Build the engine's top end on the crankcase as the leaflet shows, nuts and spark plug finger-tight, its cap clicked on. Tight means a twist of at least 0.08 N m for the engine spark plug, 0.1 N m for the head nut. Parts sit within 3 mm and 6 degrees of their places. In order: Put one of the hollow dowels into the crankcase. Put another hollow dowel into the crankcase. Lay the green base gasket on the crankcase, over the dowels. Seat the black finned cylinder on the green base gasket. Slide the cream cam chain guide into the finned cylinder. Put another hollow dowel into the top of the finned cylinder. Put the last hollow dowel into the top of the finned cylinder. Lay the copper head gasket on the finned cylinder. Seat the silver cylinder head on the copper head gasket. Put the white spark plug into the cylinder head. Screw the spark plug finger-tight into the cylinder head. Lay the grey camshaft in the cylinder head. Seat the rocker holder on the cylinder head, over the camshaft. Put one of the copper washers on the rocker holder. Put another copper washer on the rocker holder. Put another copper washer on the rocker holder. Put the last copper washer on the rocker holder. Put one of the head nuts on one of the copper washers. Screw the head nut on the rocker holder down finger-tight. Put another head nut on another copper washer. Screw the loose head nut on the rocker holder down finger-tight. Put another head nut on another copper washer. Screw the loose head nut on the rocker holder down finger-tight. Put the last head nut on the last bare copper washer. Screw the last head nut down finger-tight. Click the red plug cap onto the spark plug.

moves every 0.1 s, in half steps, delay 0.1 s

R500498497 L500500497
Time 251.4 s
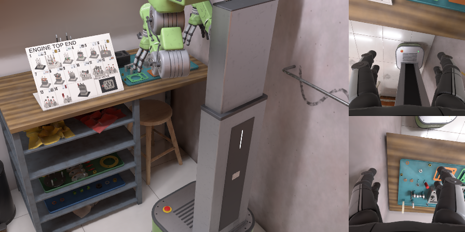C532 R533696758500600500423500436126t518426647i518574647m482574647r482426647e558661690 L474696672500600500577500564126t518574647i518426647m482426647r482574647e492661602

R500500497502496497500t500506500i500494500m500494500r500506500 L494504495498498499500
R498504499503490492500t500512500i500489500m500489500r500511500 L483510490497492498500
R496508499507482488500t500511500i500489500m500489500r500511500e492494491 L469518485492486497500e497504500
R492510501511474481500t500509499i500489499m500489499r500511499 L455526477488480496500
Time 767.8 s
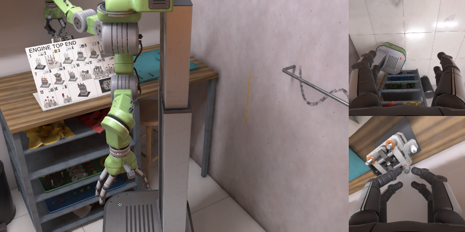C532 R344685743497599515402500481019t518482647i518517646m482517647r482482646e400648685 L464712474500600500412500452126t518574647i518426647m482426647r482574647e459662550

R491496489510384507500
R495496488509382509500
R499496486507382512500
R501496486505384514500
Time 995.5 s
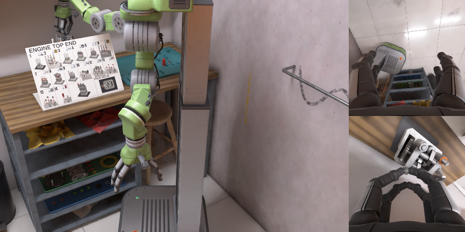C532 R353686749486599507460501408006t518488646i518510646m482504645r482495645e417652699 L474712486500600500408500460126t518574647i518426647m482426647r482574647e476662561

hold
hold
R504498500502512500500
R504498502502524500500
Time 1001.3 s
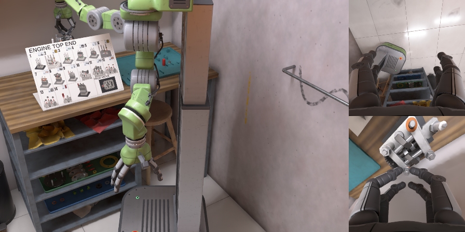C532 R357687751502598517400502504016t520483645i518515646m482511645r482488645e414649696 L474712486500600500408500460126t518574647i518426647m482426647r482574647e476662561

Rt499501501i500501501m500504501
R502490500
R504484502
R512482506
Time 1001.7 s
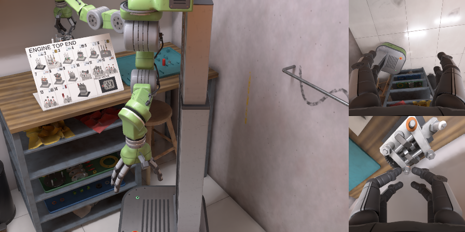C532 R357686751502598517400502504019t519483646i518518647m482517646r482483646e414648696 L474712486500600500408500460126t518574647i518426647m482426647r482574647e476662561

R522484510
R534488515m500501500
R544496519
R548498521
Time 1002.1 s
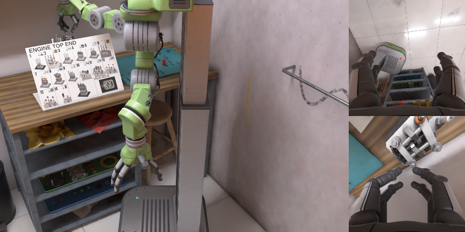C532 R362683754502598517400501504022t519483646i518521648m482517646r482483646e416648698 L474712486500600500408500460126t518574647i518426647m482426647r482574647e476662561

R546496521
R538496517
R528498511
R516498506
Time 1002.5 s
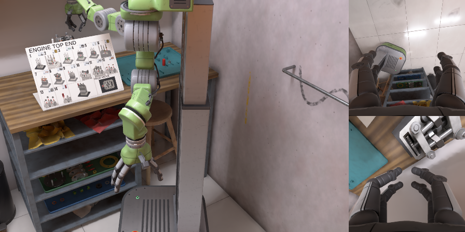C532 R370683759502598517400501504019t519483647i518518647m482518646r482483646e421651699 L475712486500600500408500460126t518574647i518426647m482426647r482574647e476662561

hold
hold
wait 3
R500496496
hold
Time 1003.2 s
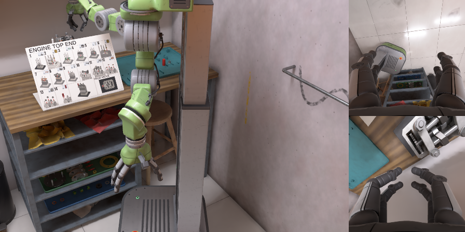C532 R372683759502598517400502504019t519483647i518518647m482518646r482483646e422651700 L474712486500600500408500460126t518574647i518426647m482426647r482574647e476662561

hold
hold
R514502504502506500500t500498500i500501500m500501500r500498500
R528508509502510498500
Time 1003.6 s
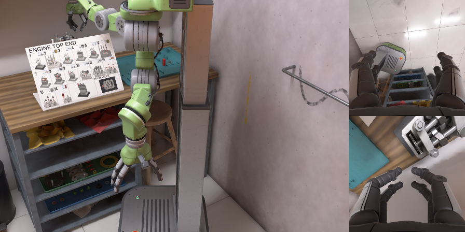C532 R371683759502598517400502504019t519483647i518518647m482518646r482483646e422651700 L474712486500600500408500460126t518574647i518426647m482426647r482574647e476662561

R546516517502516498500
R560520523502520498500m500501500
R579526524500526498500
R591528526502532496500
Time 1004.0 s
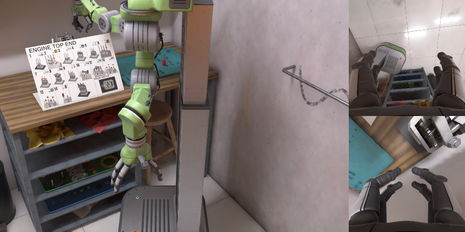C532 R380687763505598518401503514022t519481647i518518647m482518646r482481646e426654700 L474712486500600500408500460126t518574647i518426647m482426647r482574647e476662561

R605534526502536494500
R610536522502536494500
R612538518502538494500
R614538516502538494500
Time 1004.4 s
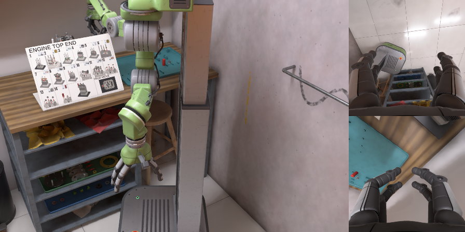C532 R401694768513598517408505538022t519481647i518519647m482519646r482481646e436660700 L475712486500600500408500460126t518574647i518426647m482426647r482574647e476662561

R616538514502538494500
R616538512502538494500
R614536512502538494500
R614536512502538496500
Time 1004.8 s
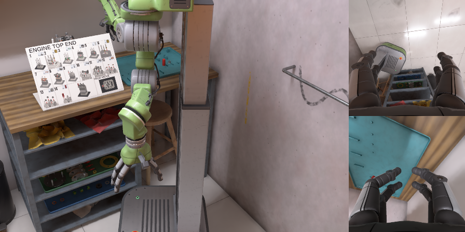C532 R425702772520597513422508563022t519481647i518519647m482519646r482481646e447666699 L475712486500600500408500460126t518574647i518426647m482426647r482574647e476662561

R614534514502538498500
R616532516504540498500
R616530516504540496500
R616528516506538496500
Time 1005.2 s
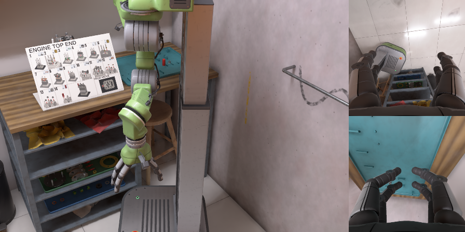C532 R450710775525596508443508582022t519481647i518519647m482519646r482481646e457670699 L475712486500600500408500460126t518574647i518426647m482426647r482574647e476662561

R618526514506538498500
R618526510508538498500
R616524506508538498500
R614524502508536498500
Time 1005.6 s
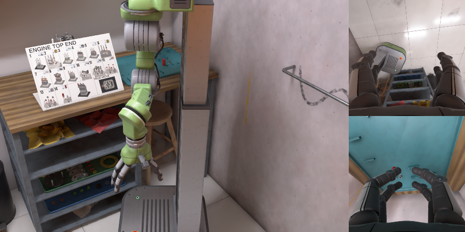C532 R475716778528596504469506595022t519481647i518519647m482519646r482481646e466672701 L475712486500600500408500460126t518574647i518426647m482426647r482574647e476662561

R602524498508532496500
R586526496506526496500
R560528497506520498500
R536530497504512498500
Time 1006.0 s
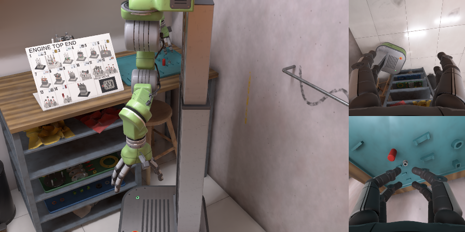C532 R497722778530595501493502600022t519481647i518519647m482519646r482481646e475673701 L475712486500600500408500460126t518574647i518426647m482426647r482574647e476662561

R516532496
R504532496
R500524498502500500500
R500514498
